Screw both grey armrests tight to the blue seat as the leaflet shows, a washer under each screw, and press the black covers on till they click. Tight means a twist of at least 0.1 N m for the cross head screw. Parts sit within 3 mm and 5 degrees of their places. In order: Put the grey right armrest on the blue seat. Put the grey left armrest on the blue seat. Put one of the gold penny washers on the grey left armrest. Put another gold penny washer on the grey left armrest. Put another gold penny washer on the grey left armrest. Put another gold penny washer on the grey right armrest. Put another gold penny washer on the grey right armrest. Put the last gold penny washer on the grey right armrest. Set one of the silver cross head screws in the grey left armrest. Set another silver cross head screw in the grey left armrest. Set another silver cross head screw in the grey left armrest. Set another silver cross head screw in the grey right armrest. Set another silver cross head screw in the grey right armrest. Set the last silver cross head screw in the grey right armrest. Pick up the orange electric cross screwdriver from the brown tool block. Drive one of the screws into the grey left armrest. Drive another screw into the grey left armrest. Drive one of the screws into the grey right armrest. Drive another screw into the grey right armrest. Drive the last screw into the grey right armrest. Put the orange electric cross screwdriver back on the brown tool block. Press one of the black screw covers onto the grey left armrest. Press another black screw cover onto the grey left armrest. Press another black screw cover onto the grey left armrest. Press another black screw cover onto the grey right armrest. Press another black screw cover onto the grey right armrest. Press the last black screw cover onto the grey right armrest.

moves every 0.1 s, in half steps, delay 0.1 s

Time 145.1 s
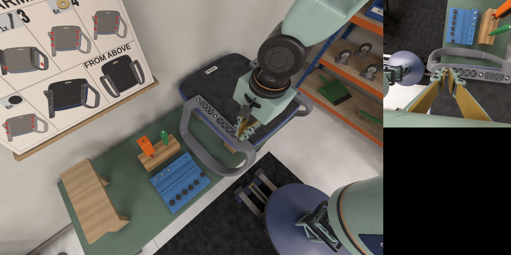C560 R540637326499600499438500578009e573440306

hold
R500500500
hold
R502504499
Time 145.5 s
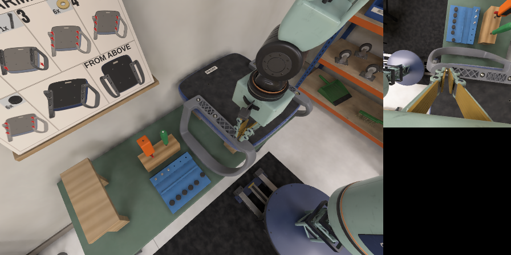C560 R541638326500600500438500578009e572441307

R501510497
R499512498
R500510500
R501510502
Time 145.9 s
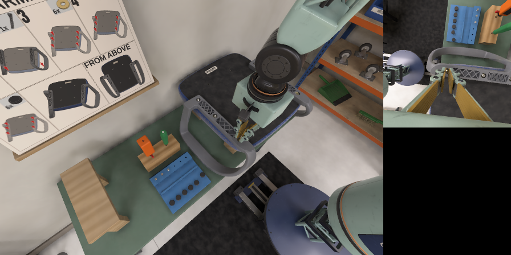C560 R541639326500600500438500578009e570442307

R500510500
R500510500
R500510500
R500510500
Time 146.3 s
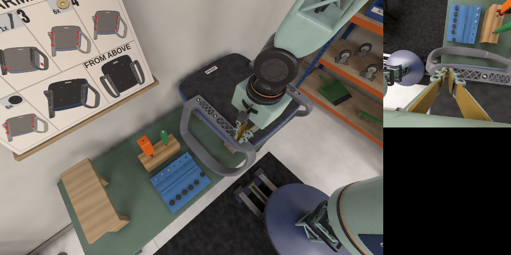C560 R541641326500600500438500578009e569444308

R500510500
R500508500
R500506500500500500514
R500502500500500500510
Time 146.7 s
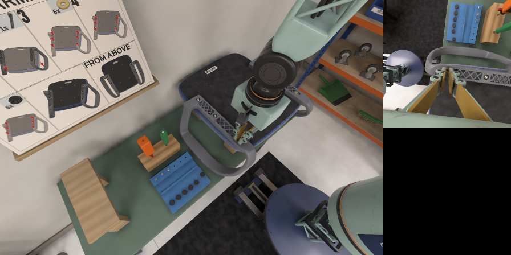C560 R541644326500600500438500578009e567445309

hold
hold
hold
hold
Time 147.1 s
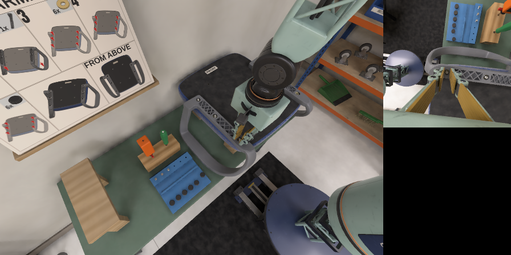C560 R541644326500600500438500578020e567445309

hold
hold
R496480500
R488464496
R465464492
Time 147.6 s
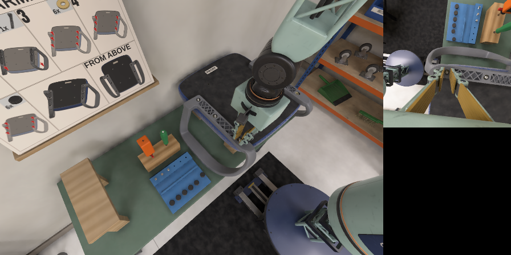C560 R540643326500600500438500578020e568445309

R437480487
R413496484
R400506480
R398530479
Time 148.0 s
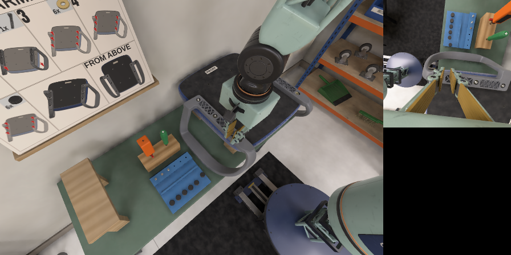C560 R529637323500600500438500579020e566443303

R405550481
R412566482
R416572483
R416574483
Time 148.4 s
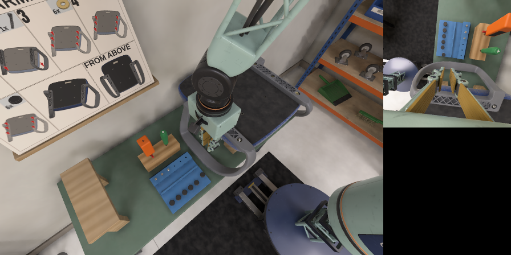C560 R508646319502600500438501578020e552455299

R416574483
R416574481
R418574482
R418572482
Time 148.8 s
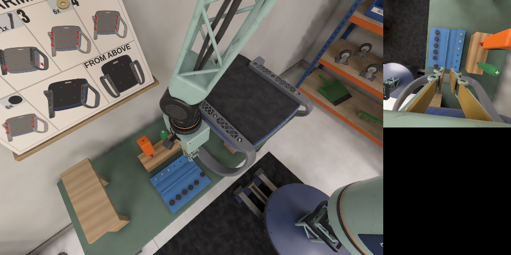C560 R491662315502600500438502579020e536471298

R420572486
R426574485
R436576488
R459566492
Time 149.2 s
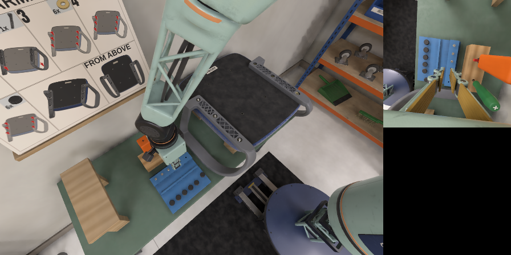C560 R474677312503600500438502578020e524488295

R480552497
R493530498
hold
hold
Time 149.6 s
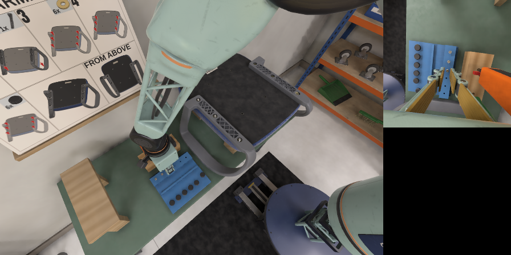C560 R468688311501600500438501578020e518499295

hold
R501510502501500502500
R501518502501498502500
R501520502
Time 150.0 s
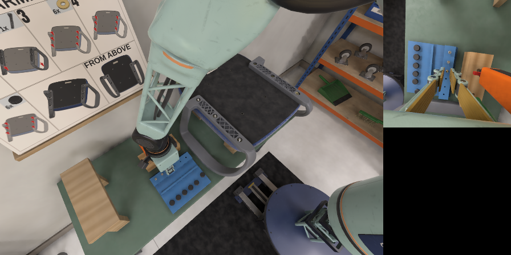C560 R468689311500600500438500578020e519499295

R500514500501500502500
R500508500
hold
R500502500
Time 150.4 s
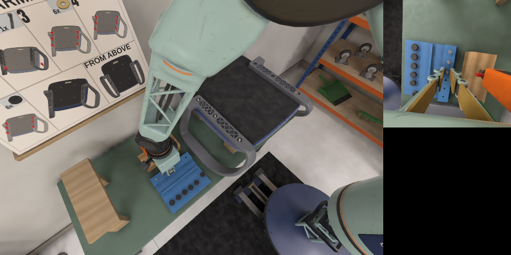C560 R468692311499600500438499578020e518501296

R500500500500500500480
hold
hold
hold
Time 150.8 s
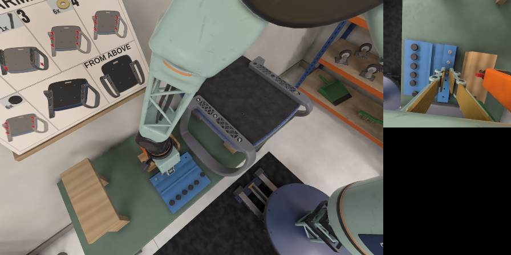C560 R468692311499600500438499578010e518501296

hold
hold
hold
hold
R500494500
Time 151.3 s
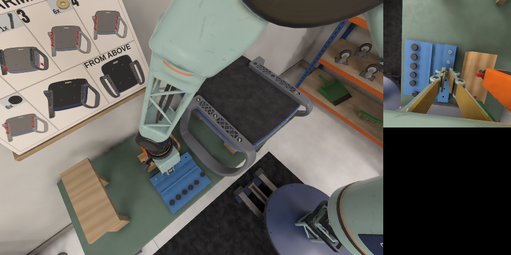C560 R468692311499600500438499578009e518501296

R500488500
R500480500
R500474500
R500460500
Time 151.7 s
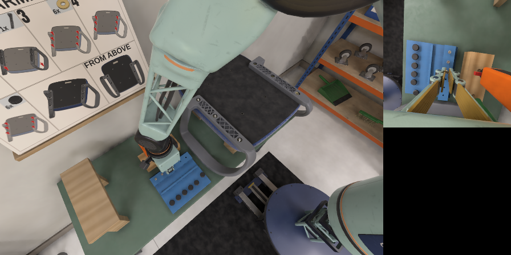C560 R468689311498600501438499578009e518499295

R504446505
R515430518
R527422532
R542420544
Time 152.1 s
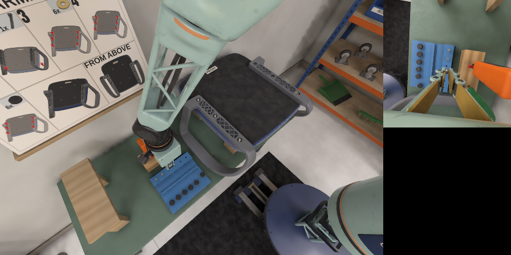C560 R470677313498600501438498578009e523490295

R550422552
R554424557499500496500
R555424560
R553424561
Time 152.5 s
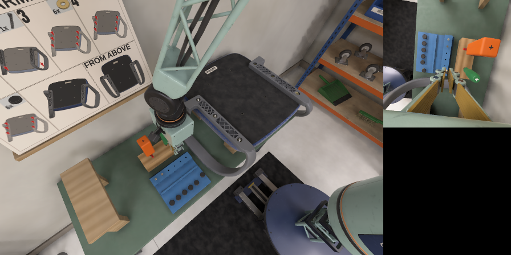C560 R480660324497600500437498578009e535475301

R553426559
R553426559
R555428560
R558432563
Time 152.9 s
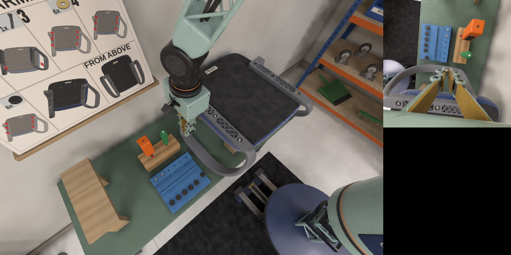C560 R492644337497600500437499578009e548462307

R562442568
R566456573
R570470578
R572484582
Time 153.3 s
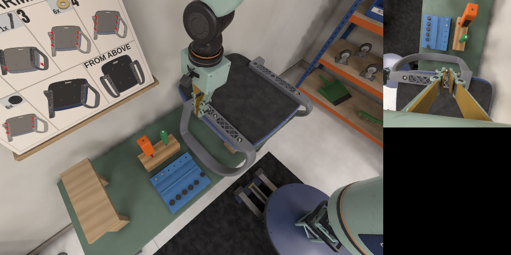C560 R505632351498600500437499578009e562452314

R571494584
R570502582
R573504584
R573504584
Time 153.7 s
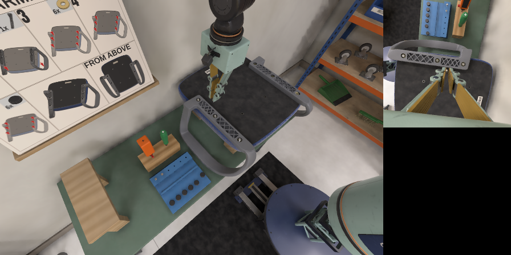C560 R520631369498600499437500578009e572450324

R573504584
R573504584
R573502585
R571502584
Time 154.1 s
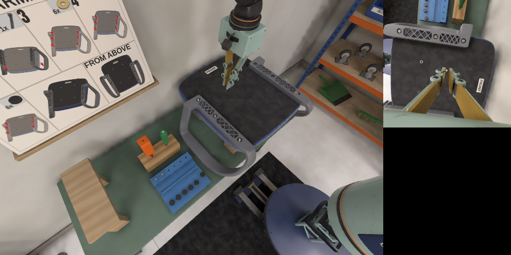C560 R535632386498600499437500578009e582451335

R570502582
R572504582
R572504582
R573504584
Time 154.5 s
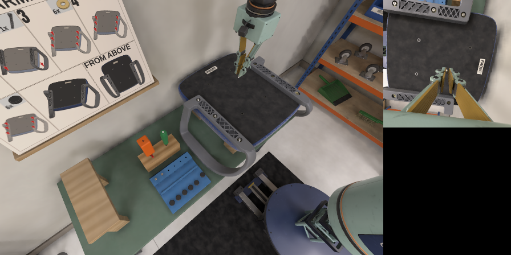C560 R550632404498600499437500578009e591453346

R574504583
R573504584
R569504581
R559508572
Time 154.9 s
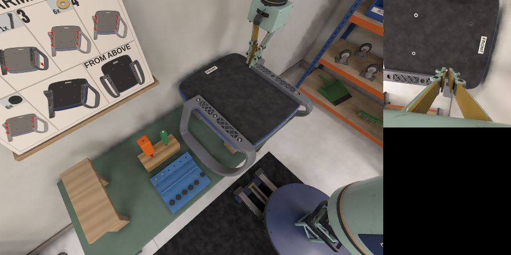C560 R566633422498600499437500578009e601456356

R549514556
R529524538
R514528520
R503522507
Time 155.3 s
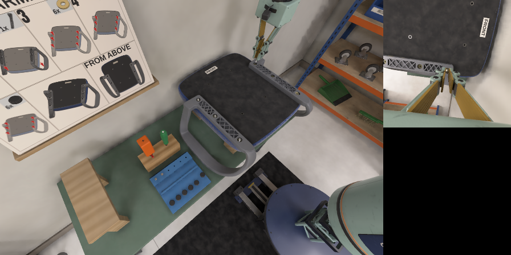C560 R575636432498600499437500578009e608460364

hold
hold
hold
hold
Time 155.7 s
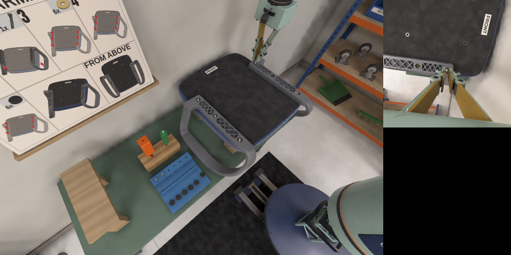C560 R575638433499600500437499578009e607462365

R500502500
R500506500
R500510500
R500510500
R500510500
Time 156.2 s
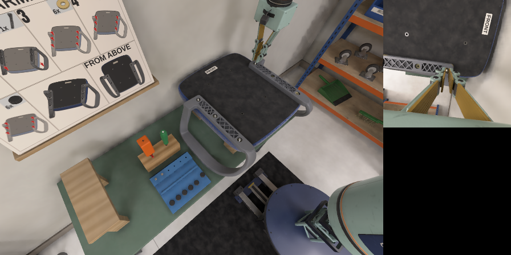C560 R575640432499600500437499578009e607463366

R500510500
R500510500
R500510500
R500510500
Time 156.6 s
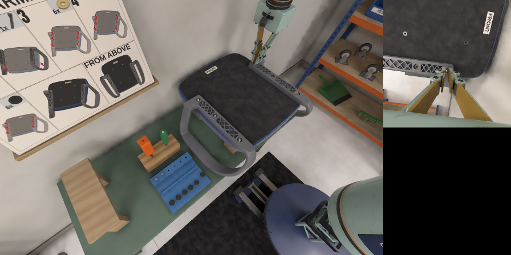C560 R575642433499600500437499578009e606464367

R500510500
R500508500
R500506500500500500514
R500502500500500500511
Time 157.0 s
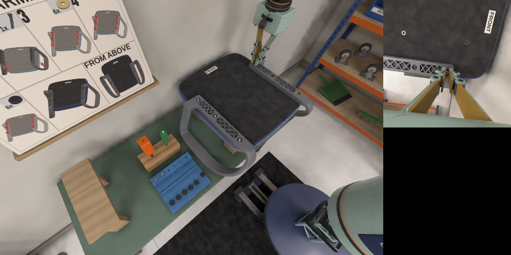C560 R575644433499600500437499578009e606465367

R500500500
hold
hold
hold
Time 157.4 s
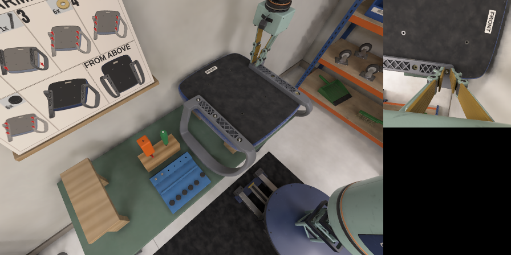C560 R575644433499600500437499578021e606465368

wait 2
R497482497
R492466490
R477466473
R459484454
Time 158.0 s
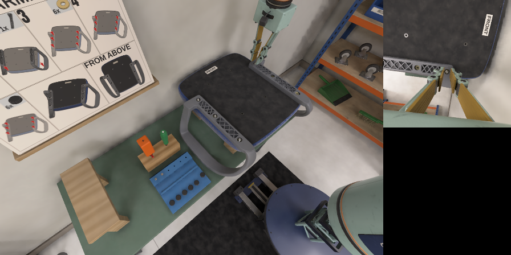C560 R574639431499600500438499578021e606463366

R443496434
R431496421
R426496417
R426496417
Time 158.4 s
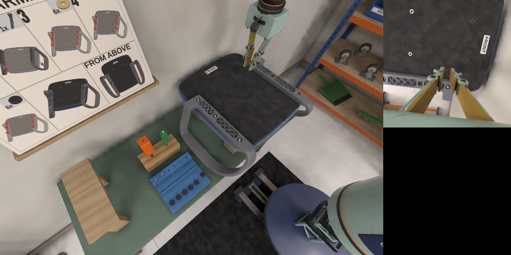C560 R561638417499600501437499578021e599459357

R429498416
R427498416
R427498416
R427496416
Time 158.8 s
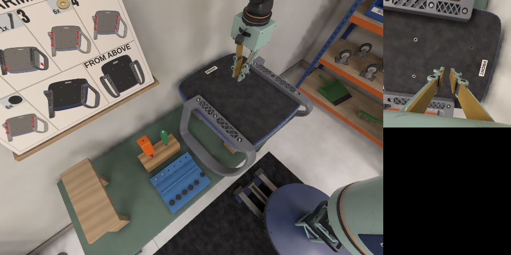C560 R545637399500600501438499578021e588455347

R427496415
R426498417
R426500419
R427500416
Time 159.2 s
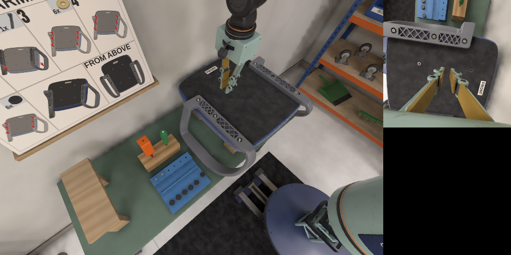C560 R530637381500600501438499578021e578454335

R429500414
R427500415
R427500415
R427504416
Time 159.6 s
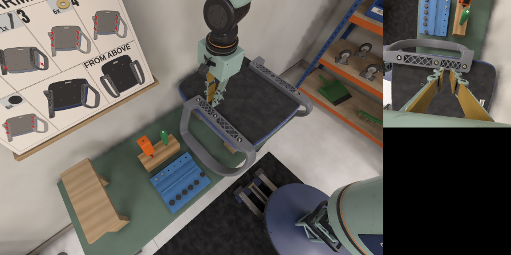C560 R515636363500600501438499578021e568453324

R426514419
R427526421
R430540422
R434552427
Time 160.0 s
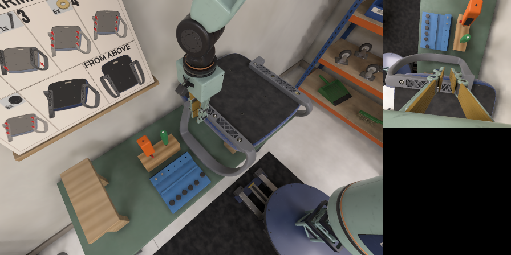C560 R499640345500600501438499578021e557456313

R434564433
R435568437
R438572438
R438572438
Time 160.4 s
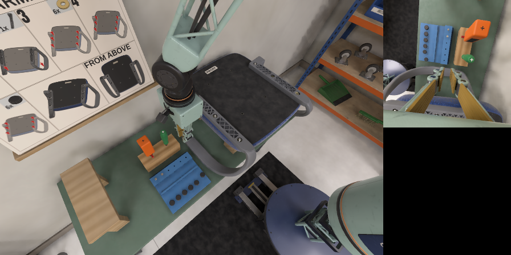C560 R486653331501600501438500578021e543467306

R439572440
R439570440
R437570441
R439572440
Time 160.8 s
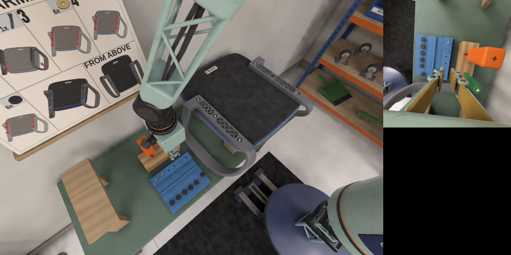C560 R473668318501600500438500578021e530480299

R444572444499500503500
R452572454
R467564470
R486552486
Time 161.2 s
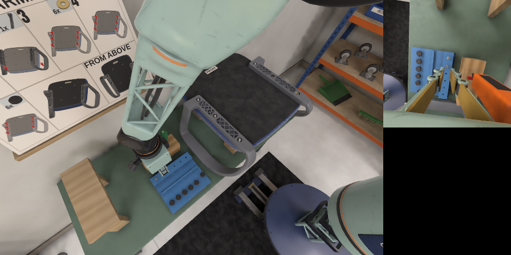C560 R462683307502600500438501578021e519495291

R497528497
hold
hold
hold
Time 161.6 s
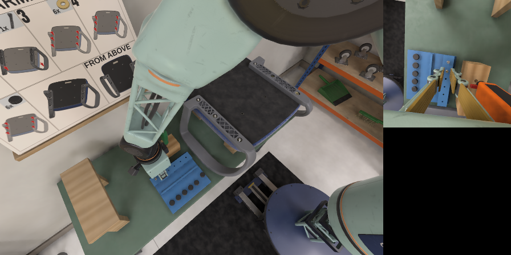C560 R461688306500600500438500578021e516501290

R500510500
R502518499
R502518499
R501512502
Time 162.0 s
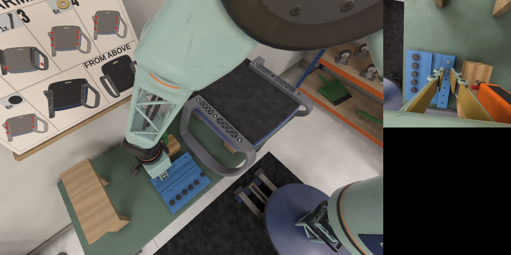C560 R461691306500600500438500578021e516502291

hold
R500506500
hold
R500502500500500500479
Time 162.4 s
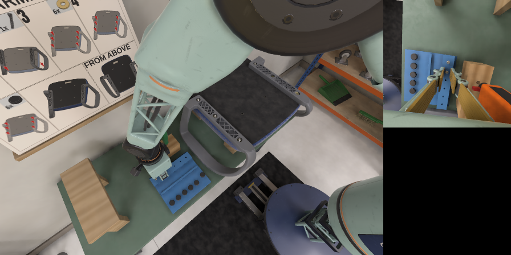C560 R461692306500600500438500578021e515504291

R500500500
hold
hold
hold
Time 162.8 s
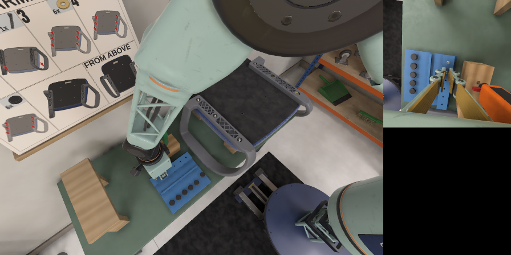C560 R461692306500600500438500578010e515504291

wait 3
R500494500
R500488500
R500478500
R500472500
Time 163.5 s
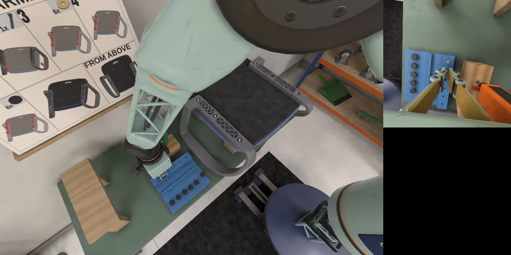C560 R461691306500600500438500578009e515503291

R500458500
R505446502
R518432514
R535422530
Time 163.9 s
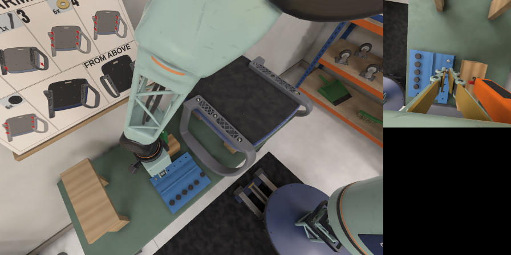C560 R462683306499600500438499578009e519496290

R553422544
R564426550
R567428553
R568428555
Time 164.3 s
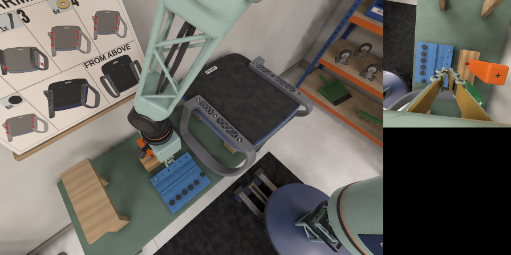C560 R471666314498600500438499578009e529480295

R568430555
R566432556
R566430556
R568430555
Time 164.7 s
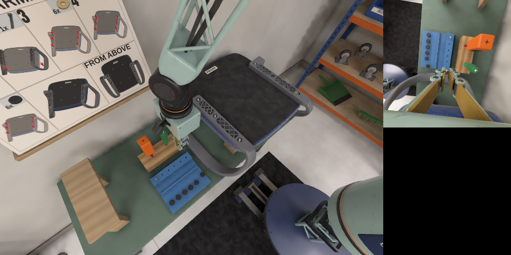C560 R486651325498600500438499578009e543465302

R568434555
R572440558
R577450561
R581462566
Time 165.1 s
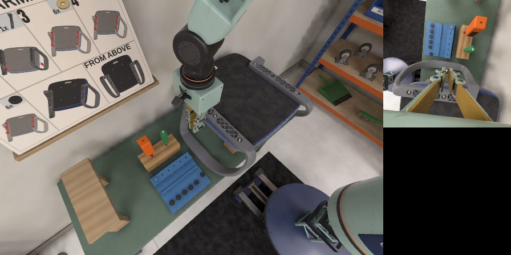C560 R500637337498600500438499578009e557453307

R586476568
R588488569
R589496571
R589502571
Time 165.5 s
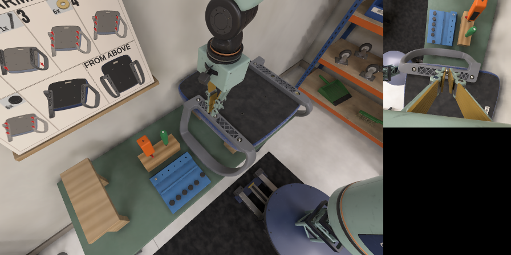C560 R518631351498600499437500578009e570446316

R589504571
R588504569
R589502571
R589504571
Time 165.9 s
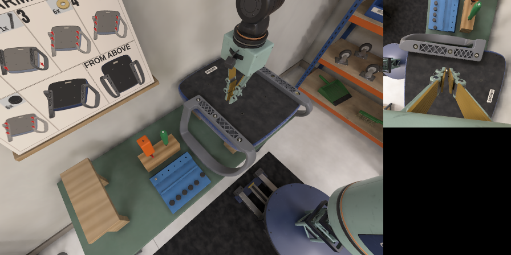C560 R536631366498600499437500578009e581445326

R589504571
R589504571
R587504572
R587504572
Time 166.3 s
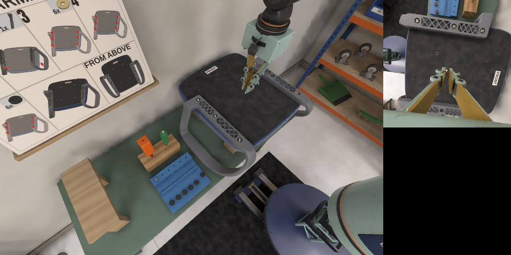C560 R555632380498600499438500578009e592445336

R587504572
R588502573
R588502573
R587504570
